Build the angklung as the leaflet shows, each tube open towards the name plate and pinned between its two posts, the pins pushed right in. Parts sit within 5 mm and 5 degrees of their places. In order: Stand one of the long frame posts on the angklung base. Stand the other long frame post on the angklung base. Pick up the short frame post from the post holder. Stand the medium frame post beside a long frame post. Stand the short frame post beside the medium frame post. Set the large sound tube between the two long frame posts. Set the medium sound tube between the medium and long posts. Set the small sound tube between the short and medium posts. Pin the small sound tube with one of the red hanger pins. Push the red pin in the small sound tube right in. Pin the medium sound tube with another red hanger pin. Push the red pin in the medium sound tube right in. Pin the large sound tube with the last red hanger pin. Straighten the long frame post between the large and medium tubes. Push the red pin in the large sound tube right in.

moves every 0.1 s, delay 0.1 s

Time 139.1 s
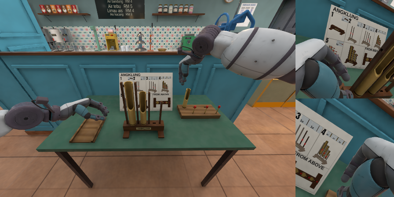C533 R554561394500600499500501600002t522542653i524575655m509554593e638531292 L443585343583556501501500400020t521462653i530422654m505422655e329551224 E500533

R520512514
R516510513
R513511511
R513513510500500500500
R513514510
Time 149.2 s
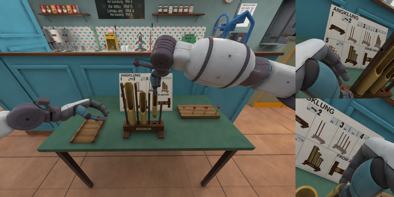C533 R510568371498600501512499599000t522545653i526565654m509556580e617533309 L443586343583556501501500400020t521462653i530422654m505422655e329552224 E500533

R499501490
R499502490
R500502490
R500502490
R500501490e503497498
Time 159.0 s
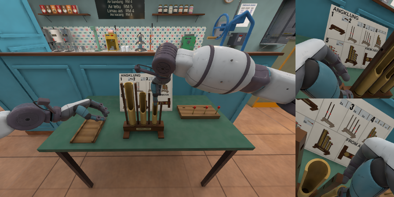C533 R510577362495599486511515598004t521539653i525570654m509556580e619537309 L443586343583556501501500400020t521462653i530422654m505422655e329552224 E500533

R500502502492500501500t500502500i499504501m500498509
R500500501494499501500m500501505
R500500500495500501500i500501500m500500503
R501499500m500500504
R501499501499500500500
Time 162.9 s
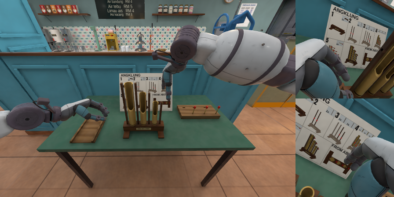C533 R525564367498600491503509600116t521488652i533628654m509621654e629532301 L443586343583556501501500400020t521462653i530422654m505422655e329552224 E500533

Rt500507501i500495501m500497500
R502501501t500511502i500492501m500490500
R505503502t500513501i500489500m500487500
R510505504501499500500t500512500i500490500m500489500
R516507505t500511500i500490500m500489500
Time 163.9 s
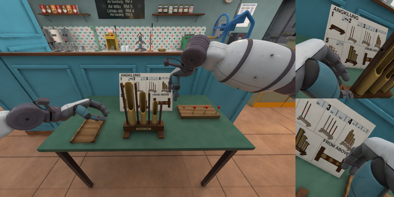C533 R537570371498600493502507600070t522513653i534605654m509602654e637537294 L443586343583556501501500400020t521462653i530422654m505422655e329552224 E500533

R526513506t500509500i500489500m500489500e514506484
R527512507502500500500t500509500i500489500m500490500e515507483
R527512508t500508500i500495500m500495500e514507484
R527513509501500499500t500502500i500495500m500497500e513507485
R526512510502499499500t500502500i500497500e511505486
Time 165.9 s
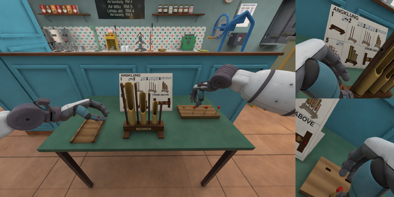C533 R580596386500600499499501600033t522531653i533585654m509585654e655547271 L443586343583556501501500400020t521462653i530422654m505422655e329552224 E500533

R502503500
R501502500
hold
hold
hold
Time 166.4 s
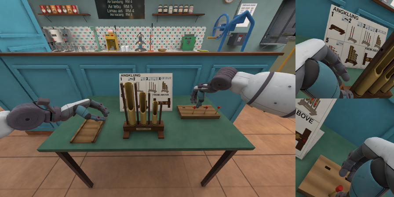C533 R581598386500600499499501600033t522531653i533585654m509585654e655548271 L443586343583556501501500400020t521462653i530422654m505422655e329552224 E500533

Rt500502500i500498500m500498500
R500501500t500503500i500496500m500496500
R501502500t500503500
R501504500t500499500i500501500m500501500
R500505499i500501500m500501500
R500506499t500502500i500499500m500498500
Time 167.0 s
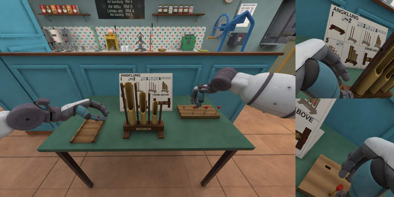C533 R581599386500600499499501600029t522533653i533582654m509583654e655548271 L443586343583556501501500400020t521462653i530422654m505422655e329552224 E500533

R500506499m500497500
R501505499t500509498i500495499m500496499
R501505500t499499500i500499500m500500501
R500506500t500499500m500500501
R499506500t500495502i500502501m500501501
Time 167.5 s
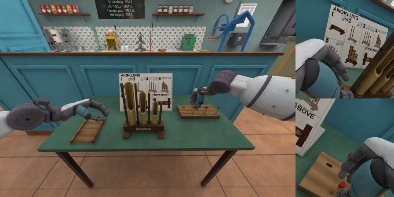C533 R581602386500600499499500600022t521537652i533579654m509580654e656549270 L443586343583556501501500400020t521462653i530422654m505422655e329552224 E500533

R499506500t500499500i500501500m500499499
R500506500t500506499i500497499m500496498
R500505499t500502500i500499500m500499500
R500503500t500500501m500501501
Ri500502501m500502501
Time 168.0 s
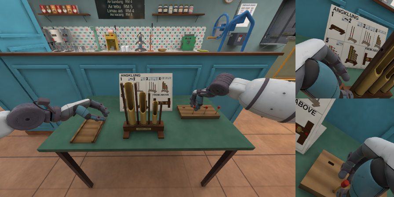C533 R581605385500600499499501600021t521538653i534579654m509579654e656551270 L443586343583556501501500400020t521462653i530422654m505422655e329552224 E500533

Ri500501500
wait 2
R501500500t500503500i500498500m500498500
R502501500t500506500i500496500m500495500
Rt500506500i500496500m500495500
Rt500506500i500495500m500495500
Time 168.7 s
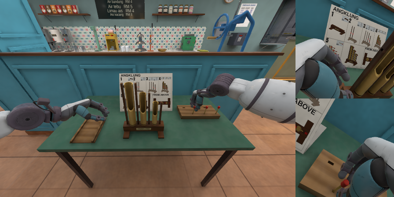C533 R581605385500600499499501600018t521539654i534578654m509577655e656551270 L443586343583556501501500400020t521462653i530422654m505422655e329552224 E500533

Rt500505500i500495500m500495500
Rt500505500i500495500m500495500
Rt500505500i500495500m500495500
Rt500506500i500495500m500495500
Rt500503499i500499500m500499499
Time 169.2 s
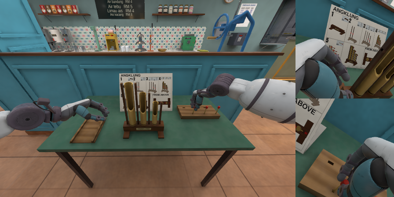C533 R581605385500600500499500600005t522545654i534571655m509570655e656551270 L443586343583556501501500400020t521462653i530422654m505422655e329552224 E500533

Rt500507497i499498498m500498498
Rt501510496i499496498m500496497
Rt501511496
Ri499495498
R500499500i499494498
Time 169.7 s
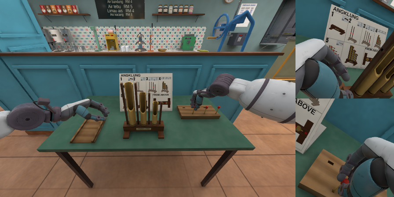C533 R581605385500600499499500600003t522548653i534571655m509570654e656551270 L443586343583556501501500400020t521462653i530422654m505422655e329552224 E500533

R500497500t501509497
R500494500
R500492500e500493501
R500491500
R500490500
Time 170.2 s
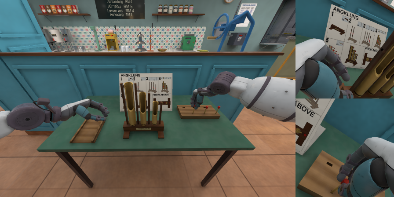C533 R581603386500600500499500600002t522548653i534571654m509570654e656549270 L443586343583556501501500400020t521462653i530422654m505422655e329552224 E500533

R500490500
R500489501
R500488500
R499487500500500502500
R498484499500500504500
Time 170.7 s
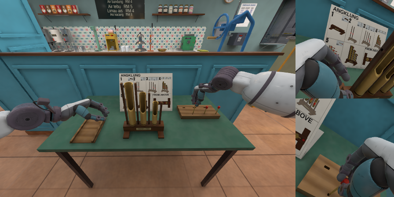C533 R581597386499600500499500600002t522548653i534571654m509570654e656548270 L443586343583556501501500400020t521462653i530422654m505422655e329552224 E500533

R497481498499501507500 L501500500500500499500
R496482495499501511500 L501499499500500498500
R495484492499501514500 L501499499500500497500
R494488489498502516500 L502499498500500496500
R492493488498502517500 L503500498500500496500
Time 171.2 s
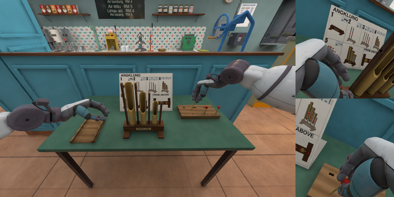C533 R578587383481598498501502600002t522548653i534571654m509570654e658547266 L444586343585553501501500400020t521462653i530422654m505422655e329552224 E500533

R490497488498501518500e509501482 L504500498500500495500
R489497489499501518500 L505499498500500494500
R489496489499502518500 L505498498500500493500
R489496488498502518500 L505498498500500492500
R490496488498502518500 L505498498500500491500
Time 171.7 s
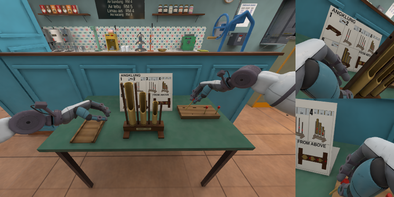C533 R571584376450587497503505600002t522548653i534571654m509570654e662548258 L446585341590544501501500400020t521462653i530422654m505422655e329552223 E500533

R490498489498502518500 L505498498500500491500
R490497489498501518500 L506498498500500492500
R489497488498501518500 L506498498500500492500
R489498487499502518500 L507498498500500491500
R488498487499502518500 L507499497500500491500
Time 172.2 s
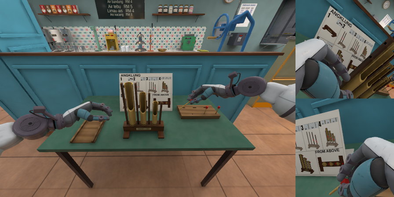C533 R564582370425566495503510599002t522548653i534571654m509570654e666550249 L449583340596529502502500400020t521462653i530422654m505422655e329556222 E500533

R489498487498502518500 L506499497500500492500
R488498488498501518500 L505498498500500492500
R488499489498501518500 L506498498500500491500
R489500489498501517500e502505491 L506499499500500491500
R488502490499501516500e501506493 L505498499500500492500e508533494
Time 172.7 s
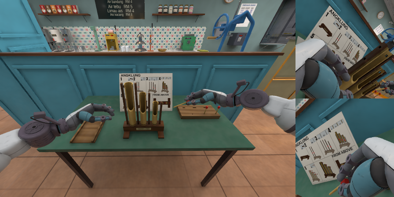C533 R557579363408538496502514599002t522548653i534571654m509570654e668553242 L453581339599514502502500400020t521462653i530422654m505422655e331568221 E500533

R487502492499502515500 L504497498500500494500e509530494
R487504493498501514500 L504499498500500495500e508526495
R487504494499501514500 L504499499500500495500
R488505494499501513500 L504500500500500495500
R490503494499501511500e496526495 L503499500
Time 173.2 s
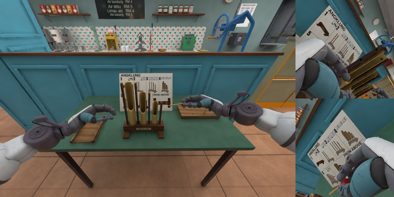C533 R550580359401512498500517599002t522548653i534571654m509570654e668559239 L455580338600503502502500400020t521462653i530422654m505422655e335582218 E500533

R493502495499501507500e496523495 L502500499500500498500
R496502496499500504500
R498500498500500503500
hold
hold
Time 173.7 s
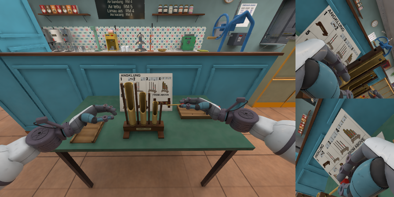C533 R548580357400502499500518598002t522548653i534571654m509570654e666569237 L456580338600501502502500400020t521462653i530422654m505422655e337586217 E500533

Rt502508498i498494498
hold
R499500499
R497501499
R496501499e499505500
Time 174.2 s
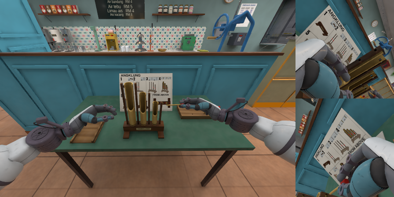C533 R547580357400502499500518598003t522547653i534571654m509569654e666569237 L456580338600501502502500400020t521462653i530422654m505422655e337586217 E500533

R495500499500501501500e498507500
R494501499500502501500e498507500
R493501500500502501500
R493501500
R494501500500501501500
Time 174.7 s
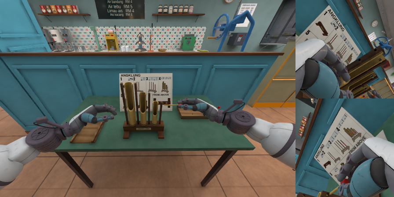C533 R544580357400501502502518598003t522547653i534571654m509569654e665572238 L456579338600501502502500400020t521462653i530422654m505422655e337586218 E500533

R495501500500501501500
R497501500
hold
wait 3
R500499501500499500500
R500499502
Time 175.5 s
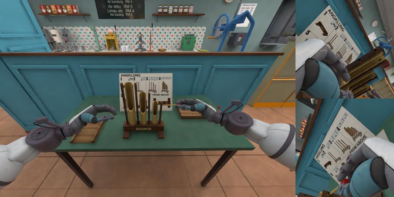C533 R542581357400500503502518598003t522547653i534571654m509569654e665573239 L456579338600501502502500400020t521462653i530422654m505422655e337586217 E500533

R500499502500499500500
R499500501500499500500
hold
R499501500
R499500500
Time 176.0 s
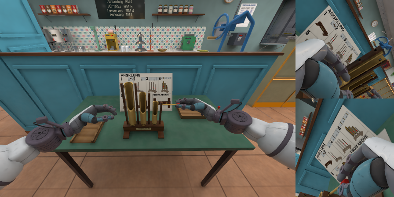C533 R542580357400500501501518598003t522547653i534571654m509569654e664574240 L456579338600501502502500400020t521462653i530422654m505422655e337586217 E500533

R498500500
R497500500
R497500500
R497500500
R497500500
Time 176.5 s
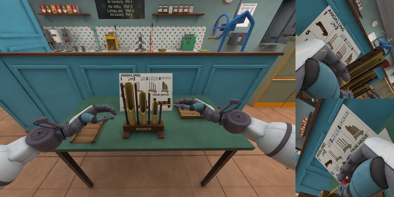C533 R541581357400500501501518598003t522547653i534571654m509569654e664574240 L456579338600501502502500400020t521462653i530422654m505422655e337586217 E500533

R497500500
R497500500
R496499500
R495499500
R495499500
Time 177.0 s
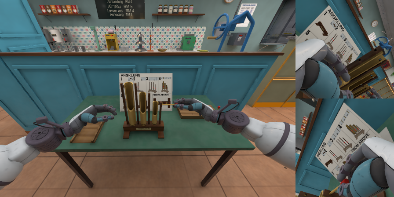C533 R539580357400500501501518598003t522547653i534571654m509569654e664573241 L456579338600501502502500400020t521462653i530422654m505422655e337586217 E500533

R496500500
R497500500
R497500499
R496500499t501509497i499493498m500497499
R497501500
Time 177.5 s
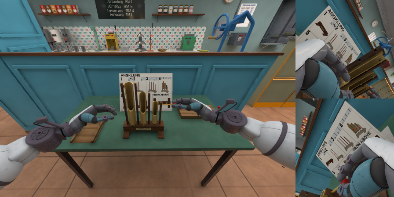C533 R537580357400500501501518598003t522547653i534571654m509569654e663573243 L456579338600501502502500400020t521462653i530422654m505422655e337586217 E500533

R497501500
R497500499
R497499499
R497499500
R496500501
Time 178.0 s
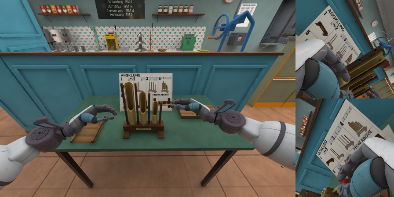C533 R535580357400500501501518598002t522547653i534571654m509570654e663572244 L456579338600501502502500400020t521462653i530422654m505422655e337586217 E500533

R496500500
R496500500
R496499500
R496500500
hold
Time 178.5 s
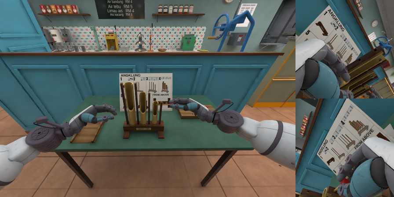C533 R533580357400500501501518598002t522547653i534571654m509569654e663571246 L456579338600501502502500400020t521462653i530422654m505422655e337586218 E500533

hold
hold
hold
R499500500
R498501500
R497501500500501501500
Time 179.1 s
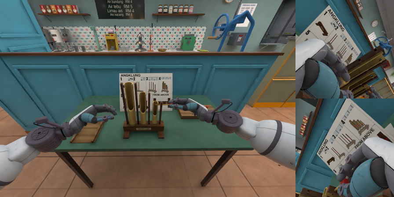C533 R532580357400500501501518598002t522547653i534571654m509569654e663571246 L456579338600501502502500400020t521462653i530422654m505422655e337586218 E500533

R496501500
R496501499
R496501499
R497501500
R497500500
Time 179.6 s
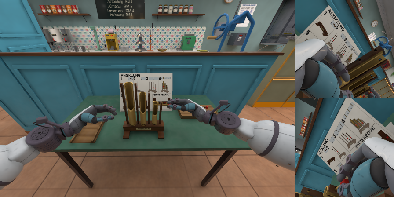C533 R530581357400499502501518598002t522547653i534571654m509570654e662571247 L456579338600501502502500400020t521462653i530422654m505422655e337586218 E500533

R497499500
R497499500
R497500500
R497500500
R497500501
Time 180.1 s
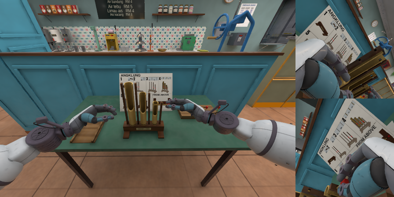C533 R528580357400499502501518598002t522547653i534571654m509570654e662570249 L456579338600501502502500400020t521462653i530422654m505422655e337586217 E500533

R497501500
R496500500
R496500501
R497500501
R497500500
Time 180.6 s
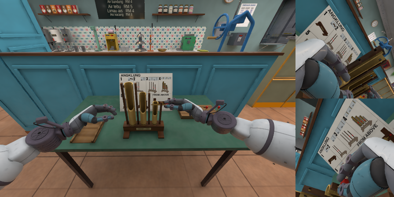C533 R527581357400499502501518598002t522547653i534571654m509570654e662569251 L456579338600501502502500400020t521462653i530422654m505422655e337586218 E500533

R497500500
R498500500
R498500500
hold
R498500500
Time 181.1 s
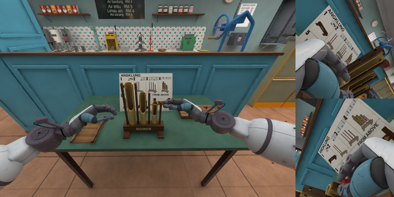C533 R525580357400499502501518598002t522547653i534571654m509570654e661568252 L456579338600501502502500400020t521462653i530422654m505422655e337586217 E500533

R498500500
R498500500
hold
R499500500
R498500500
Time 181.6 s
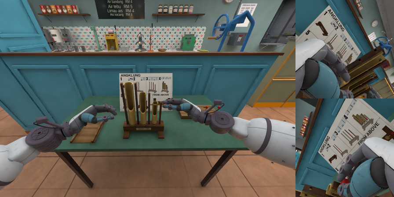C533 R524580357400499502501518598002t522547653i534571654m509570654e661568253 L456579338600501502502500400020t521462653i530422654m505422655e337586217 E500533

hold
R498500500
hold
hold
Rt501508498
Rt500504499i499497499m500499500
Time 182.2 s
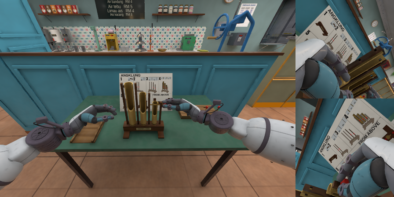C533 R524580357400499502501518598002t522547653i534571654m509570654e661567254 L456579338600501502502500400020t521462653i530422654m505422655e337586217 E500533

Rt500500499i500501500m500501500
Rt500499500
Ri500501500m500501500
Rt500499500i500501500m500501500
Rt500499500i500502500m500502500
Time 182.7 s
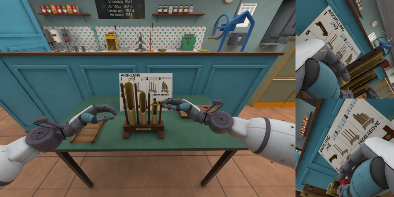C533 R524580357400499502501518598006t522546653i534572655m509571654e661567254 L456579338600501502502500400020t521462653i530422654m505422655e337586217 E500533

Rt500496500i500504500m500505500
Ri500504500m500505500
Ri500502500m500503500
Ri499499500
Rt500499500
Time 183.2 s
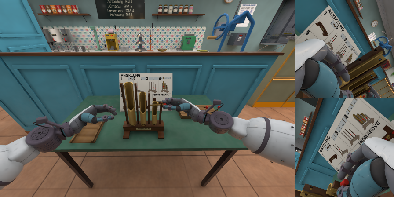C533 R524580357400499502501518598014t522542653i534577655m509576654e661567254 L456579338600501502502500400020t521462653i530422654m505422655e337586217 E500533

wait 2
R501500500
R503500500
R505500500
R507500500
R508500500
